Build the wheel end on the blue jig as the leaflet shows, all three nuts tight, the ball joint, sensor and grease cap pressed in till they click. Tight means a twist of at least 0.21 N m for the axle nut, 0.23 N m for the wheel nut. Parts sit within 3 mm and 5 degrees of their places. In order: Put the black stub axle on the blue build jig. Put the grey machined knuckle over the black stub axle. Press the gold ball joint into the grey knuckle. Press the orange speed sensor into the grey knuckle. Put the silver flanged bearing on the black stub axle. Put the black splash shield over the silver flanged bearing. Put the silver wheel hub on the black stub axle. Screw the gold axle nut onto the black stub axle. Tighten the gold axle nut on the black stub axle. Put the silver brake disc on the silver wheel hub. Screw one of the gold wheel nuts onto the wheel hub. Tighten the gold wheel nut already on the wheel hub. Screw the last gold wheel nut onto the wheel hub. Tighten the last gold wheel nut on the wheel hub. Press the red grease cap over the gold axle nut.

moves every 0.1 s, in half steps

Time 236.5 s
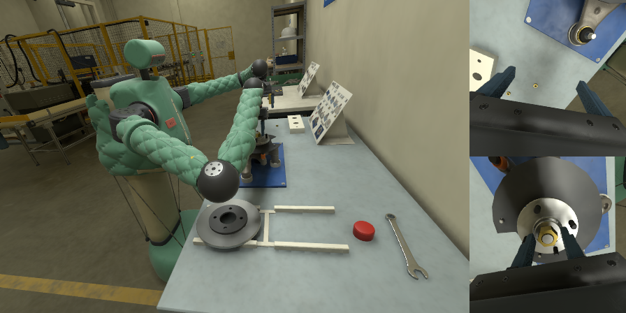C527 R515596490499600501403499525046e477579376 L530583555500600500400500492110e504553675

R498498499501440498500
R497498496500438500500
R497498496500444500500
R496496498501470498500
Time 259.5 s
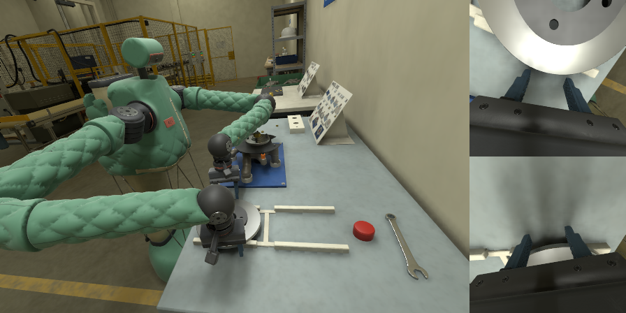C527 R480630357499599516400500497060e356556333 L478629417500599485400500497059e530572540

R500490509499500502500 L504502495
R499494511 L502500492
R499496511 L499498493
R499496511 L498498495
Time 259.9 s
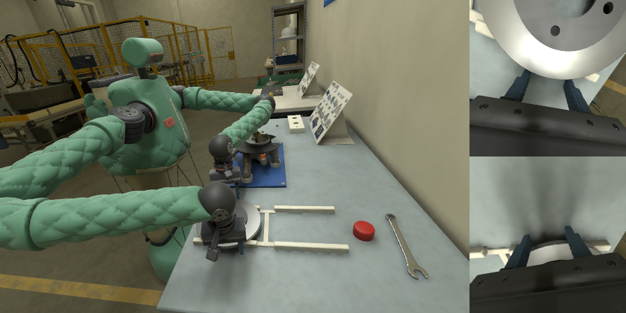C527 R480630358499599516400499497060e357557333 L479630415500599485400500497059e530572539

R499496511 L499498497
R498496508 L499498497
R498496508 L499498497
R498496508 L500498496
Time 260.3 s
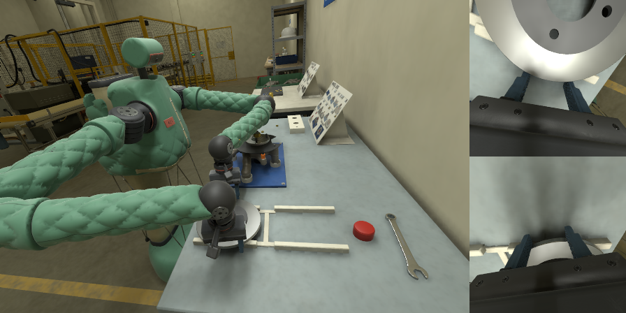C527 R480630359499599516400499497060e357557332 L479630414500599485400500498060e529572538

R499496511
hold
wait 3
L498498495
hold
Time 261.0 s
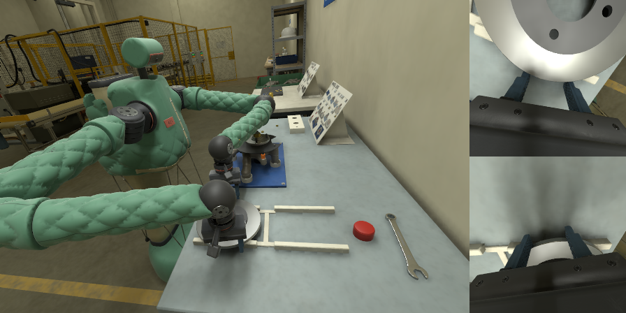C527 R480630359499599515400499496060e357557332 L479630414500599486400500498060e529572538

hold
R498496513 L499498493
R498496514 L500498491
R497496516503502499500 L501498489
R498496519503500499500 L502496487
R499496521 L501498485
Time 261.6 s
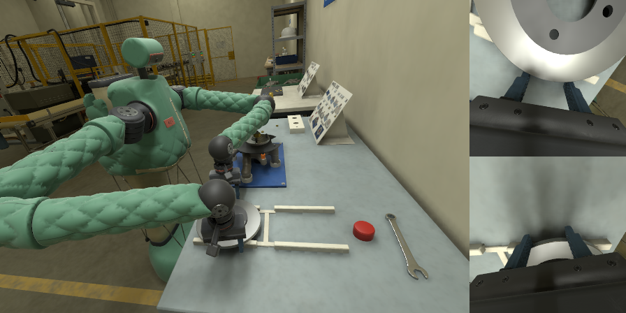C527 R480630359499599513400500496060e357557333 L479630414500599487400500498060e529572537

R498496523504498500500
R498496523506498501500
hold
R498492523 L501494485
R498490523 L501492485
R498484523 L501488485
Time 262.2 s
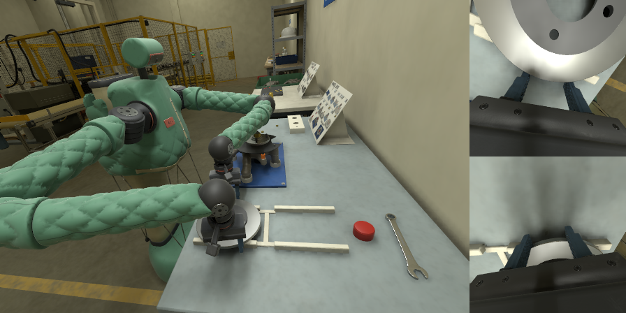C527 R480630359499599513400499496060e357557333 L479630414500599487400500498060e529572537

R498480523 L501482485
R498476523 L500476487
R497476525 L500470487
R497476525 L498470486
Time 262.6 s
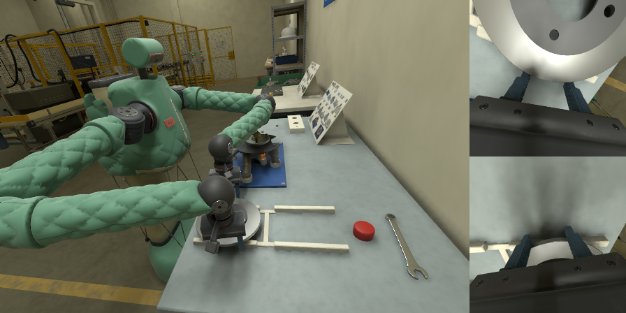C527 R480627359499599513400499497060e356556333 L479628414500599488400500499060e529571537

R497478525 L498472486e496494489
R499482524 L499476484
R499484524 L501480485
R499488524
